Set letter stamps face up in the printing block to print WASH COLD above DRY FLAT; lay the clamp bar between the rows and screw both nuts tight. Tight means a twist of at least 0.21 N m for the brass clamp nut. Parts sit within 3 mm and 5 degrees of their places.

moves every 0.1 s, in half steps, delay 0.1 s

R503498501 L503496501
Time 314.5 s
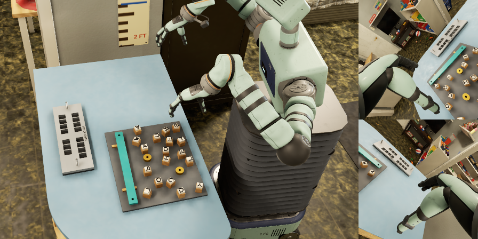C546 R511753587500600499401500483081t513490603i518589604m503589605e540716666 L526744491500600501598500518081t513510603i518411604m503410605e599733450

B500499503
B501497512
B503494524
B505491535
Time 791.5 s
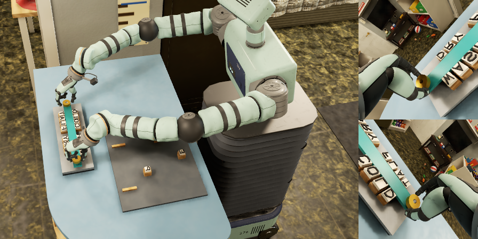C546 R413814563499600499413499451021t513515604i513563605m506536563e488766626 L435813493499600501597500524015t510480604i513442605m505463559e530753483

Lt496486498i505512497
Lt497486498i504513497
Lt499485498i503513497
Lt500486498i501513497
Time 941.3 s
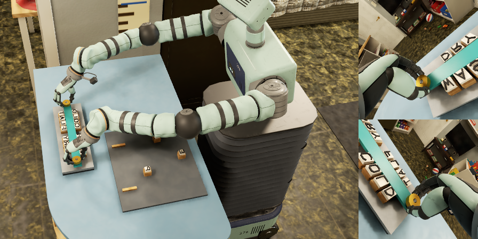C546 R413815563500600499415500447022t513521605i520556605m507555605e490771624 L435814494499600500590500544024t513479604i520443605m505443605e528753487

R504496501500508500500
R504496501500508500500
R504496501500508500500
R504496501500510500500
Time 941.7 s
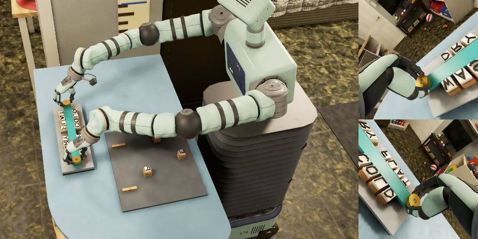C546 R413815563500600499412500453022t511521604i521555605m507555605e489770624 L435814493499600500590500544024t513479604i520443605m505443605e528753487

R504496501501510502500
R504496501501510502500t508536483m497482491
R504496501500510500500
R503496501500508500500
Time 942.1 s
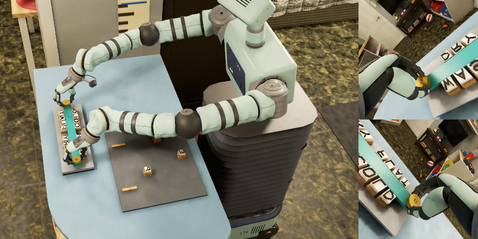C546 R413815563500600500409500460021t509521604i521555605m506556605e490771623 L435814493499600501590500544024t513479604i520443605m505443605e528753487

R503494501500508500500
R503494503500510500500
R503494503500508500500t511536483m499482492
R503494503500506500500
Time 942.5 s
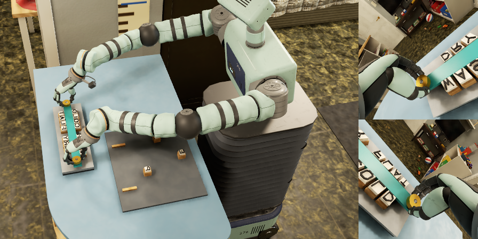C546 R413815563500600500406500465021t509522604i521555605m505555605e490770623 L435814493499600501590500544024t513479604i520443605m505443605e528753487

hold
R503496503498504501500
hold
R503494501500504500500t513536483i496481492
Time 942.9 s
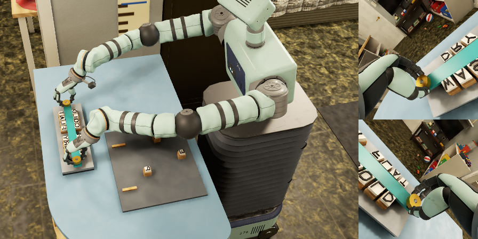C546 R413815563500600499406500467020t509522604i521556605m503554605e490771623 L435814493499600501590500544024t513479604i520443605m505443605e528753487

R504494501500506500500
hold
R504496501500504500500
hold
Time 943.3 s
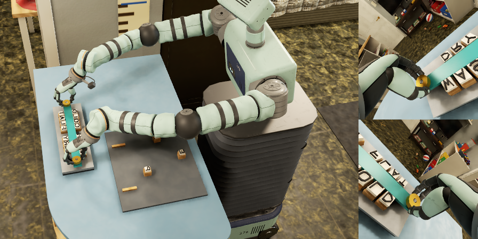C546 R413815563500600499405500469020t509522604i520556605m503553605e490771623 L435814493499600500590500544024t513479604i520443605m505443605e528753487

R504494499502504499500
R504494499500506500500
R504496499501508502500i497480492m502485493
R504496499501510502500
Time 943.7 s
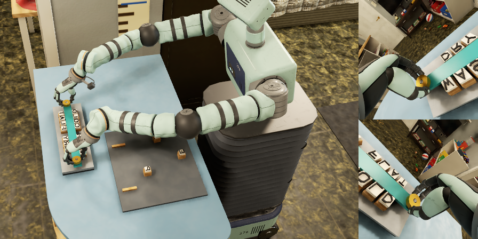C546 R413815563500600499404500472020t509522604i520556605m503553605e490770622 L435814493499600500590500544024t513479604i520443605m505443605e528753487

R504496499500510500500
R504496499500510500500
R505496496500510500500t513536482i495480491
R505496496500510500500
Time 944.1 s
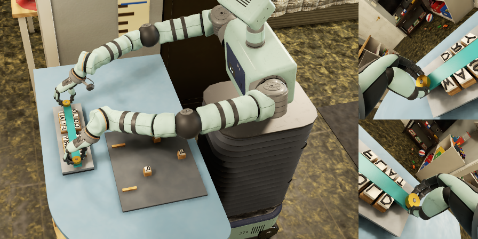C546 R412815564499600500402499479020t509522604i522555605m506553605e490770622 L435814494499600500590501544024t513479604i520443605m505443605e528753487

R505496496498510501500
R507496496498510501500
R506494494500510500500t514537482i500480493
R505494494500510500500
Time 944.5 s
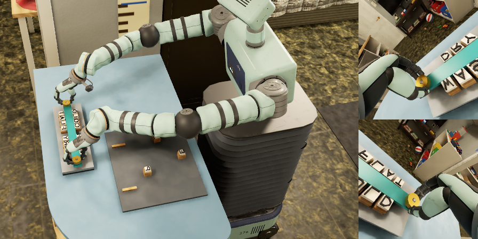C546 R412815564499600499401499485020t509522604i517556605m506553605e490770621 L435814494499600500590501544024t512479604i520443605m505443605e528753487

R505494494500508500500
R506496492500506500500
hold
R506494492498504501500t514536482i498479492
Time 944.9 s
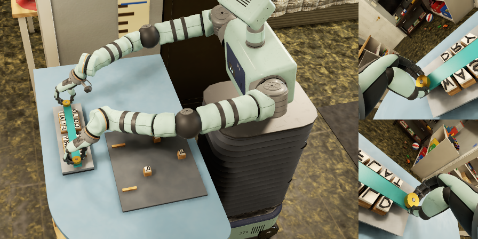C546 R412815564499600500400499490019t510522604i519556605m506552605e490770619 L435814494499600500590501544024t512479604i520443605m505443605e528753487

hold
R506496492500504500500
R506496492500506500500
R505496490498508501500
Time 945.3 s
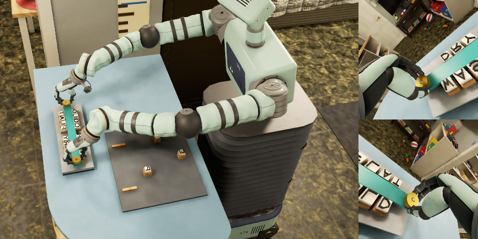C546 R412815564499600500400499493018t510522604i521555605m506551604e490770619 L435814494499600500590501544024t512479604i520443605m505443605e528753487

R505496490498510501500t515536482i496479491m498489494
R508494491499508498500
R507494489499506498500
R505494490498504501500t515536481i493477490m500492496 Lt503489497i500506498
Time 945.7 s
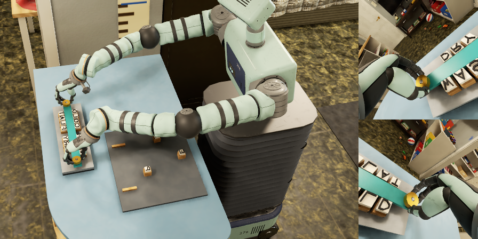C546 R412815565500600500400500499016t511523604i524555605m504548603e490770618 L435814494499600500590501544024t512479604i520443605m505442605e528753487

R507494489498504501500m501495498
hold
R507496487500502500500t515535482i492476489
R507496487498504501500
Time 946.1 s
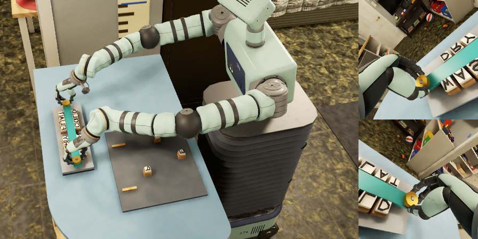C546 R412815565500600500400500502015t511523604i525555605m504547603e490770617 L435814494499600500590501544024t513479604i520443605m505442605e528753487

R507496487498506501500
R507494487500508500500t515534482i499477490
R507494487498508501500t504531484i502482494m500493496
R507492487497508499500
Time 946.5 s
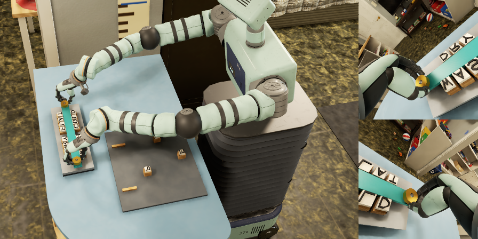C546 R412815565499600500400499507005t517532602i514555604m504543601e490770616 L435814493499600500590501544023t513478604i521444605m505442605e528753487

R507494487497508499500t499519490i503486496m500493497 Lt500491498
R507496489500508500500 Lt498496499m500506498
R507496487500508500500i501488496m500496499 Lt498495499i499502500m500507498
R507498487498508501500t499516491i499486494m499497500
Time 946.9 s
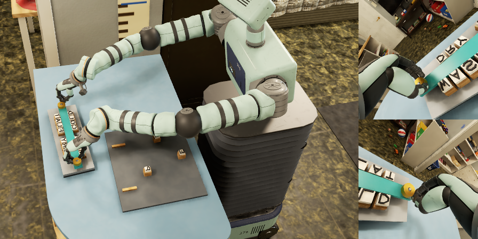C546 R412815565499600500401499515000t518544598i518547603m505536598e491769614 L435814494499600500590501544015t515472603i520448604m505442605e528753487

R508498487498506501500t499517490i498485494m499497500 Lt499498500i500500501m500506499
R508498487500506500500 Lt499499500m500504499
Rt500518489i500483493m500497499 Lt499497500m500505499
Rt497489506i505503502m501509508 Lt499496499i500502500
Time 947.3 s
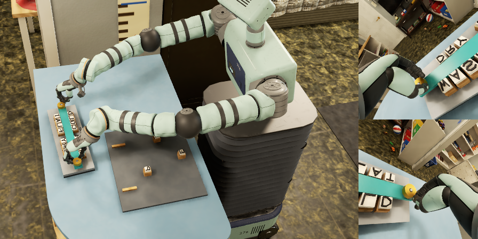C546 R412815564499600500402499521000t516544599i515547604m504532597e491769611 L435814494499600501590501544015t515473603i520448605m506443605e528753487

Rt497492506i505500501 Lt499494498i499503499
Rt497493505i505499501 Lt499494498m499506498
R504496499500500500500i503496500 Lm499507498
Ri502496500 Lt499493498i500504499m500509497
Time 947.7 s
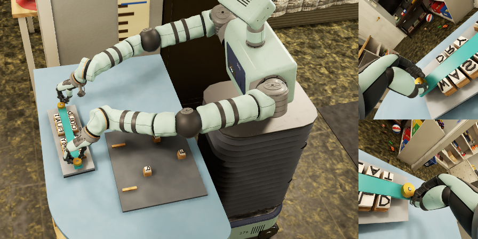C546 R412815565499600500402499521000t515539604i519547605m505539604e491769611 L435814494499600500590501544014t515472603i519449604m505443606e528753487

Ri501495500
Rt500512495i499493497m500496498 Li500503499
Rt501522489i498488494m499492495
Rt501520490i498491496m499493496
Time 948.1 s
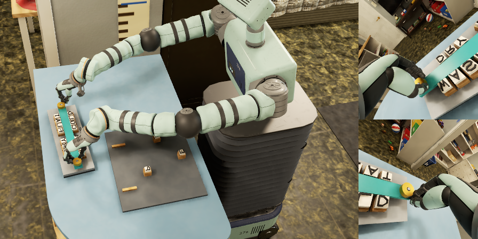C546 R412815565499600500402499522000t514540604i520545606m505538604e491769612 L435814494499600500590501544013t515472603i520450604m506443605e528753487

Rt500504497i499499498m500505500
R507496489t498481502i501513501m501520503
Rt498470502i501519500m502529504
Rt498470502i501518500m500526503
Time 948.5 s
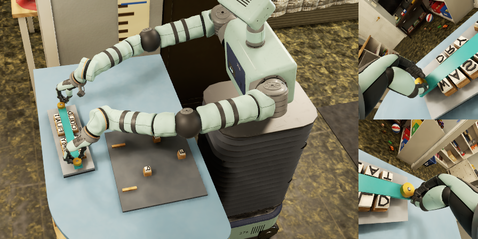C546 R412815565499600500402499522000t515537603i519549605m506545604e491769612 L435814494499600500590501544013t515472603i520450604m506443605e528753487

Ri501521499m499516500
Ri501518499
Ri501513499
Rt500499500i500501500
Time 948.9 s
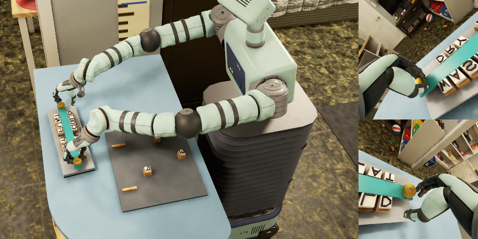C546 R412815564499600500402499521045t513512604i520571605m505567605e491769611 L435814494499600501590500544013t515472603i520450604m506443605e528753487

Ri500495501m500501500
hold
hold
hold
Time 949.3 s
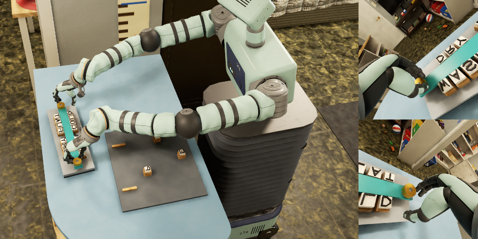C546 R412815564499600500402499521045t513511604i520569605m505568605e491769611 L435814494499600501590500544013t515472603i520450604m506443605e528753487

hold
R507496502
hold
hold
L504496501
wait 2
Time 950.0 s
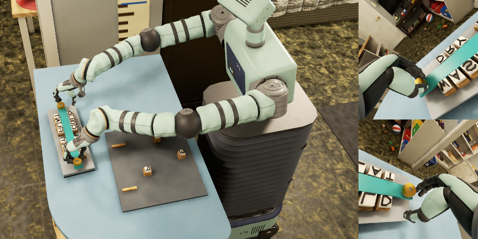C546 R412815564499600500402499521044t513511604i520568605m505568605e491769612 L435814494499600501590500544013t515472603i520450604m506443605e528753487

hold
hold
L504496501
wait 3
Rt500497500i500503500m500503500 Lt499494498i500501500m499506498
Lt498502500i500493501m499499499
Rt500497500m500503500 Lt498514501i501484502m499490500
Lt498520501i500480501m500486500
Lt498521500m500486500
Lt499512500m500492500
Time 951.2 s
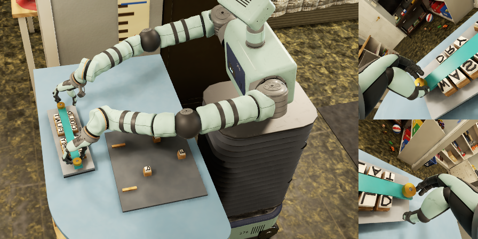C546 R413815564499600500402499521050t513508604i520571605m505571605e491769612 L435814494499600500590500544033t513482604i520437606m505436605e528753487

Lt500504500m500497500
Li500499500
R504494501
R506492498 L504498499
R506488498 L506498498500498500500
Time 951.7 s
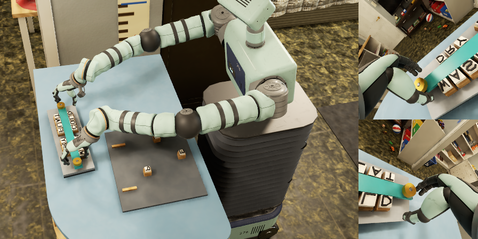C546 R412815564499600500402499521050t513508604i520571605m505571605e491769612 L435814494499600500590500544051t513493604i520429605m505428605e528753487

R504486501
R505484503497500499500
R505484503497498499500 L504496501
R503486503500496500500 L504496499500498500500
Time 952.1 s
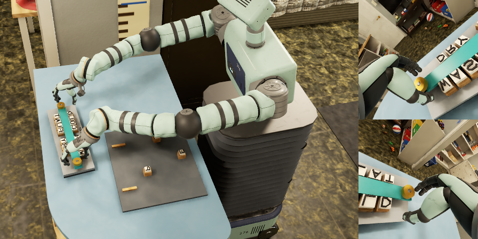C546 R413812563500600499402500521050t513508604i520571605m505571605e491768612 L435814493499600501589500545051t513492604i520429605m505428605e528753487

R501486504500494500500
R503484503500494500500
R502486499500486500500 L504498501
R499492498500476500500 L504498501500498500500
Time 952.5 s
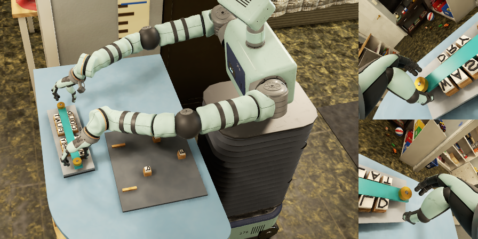C546 R412810564500600499401500517050t513508604i520571605m505571605e490767613 L435814493499600501589500546051t513492604i520429605m505428605e528753487

R499494496500470500500
R496494495498466501500 L506496498500498500500
R496494493498466501500 L506496498500496500500
R498496492500466500500 L506496498
